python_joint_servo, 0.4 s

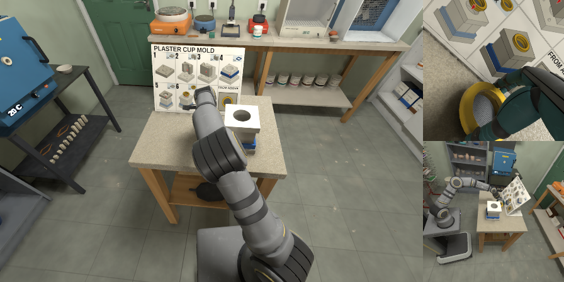R joints -45 42 -43 79 15 34 23, 623 120 41, 0 0 -100, 97 -25 0, 74, tips 13 -3 105, 18 84 106, 3 83 105. Torso joints 491. Base. Head -5 49. Camera 18 153 580, 65 -5 -76, -8 -100 0
arm.servo_j([-0.779, 0.741, -0.748, 1.381, 0.258, 0.596, 0.404])
arm.gripper.move(0.074)
arm.move_thumb(0.013, -0.003, 0.105)
arm.move_index(0.018, 0.084, 0.106)
arm.move_middle(0.003, 0.083, 0.105)
torso.move(0.491)
base.move(0.000, 0.000, 0.000)
head.move(-0.081, 0.860)

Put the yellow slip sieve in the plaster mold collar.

arm.servo_j([-0.778, 0.679, -0.774, 1.289, 0.224, 0.738, 0.400])
arm.gripper.move(0.060)
arm.move_thumb(0.013, 0.016, 0.107)
arm.move_index(0.017, 0.073, 0.108)
arm.move_middle(0.003, 0.075, 0.105)
head.move(-0.083, 0.860)
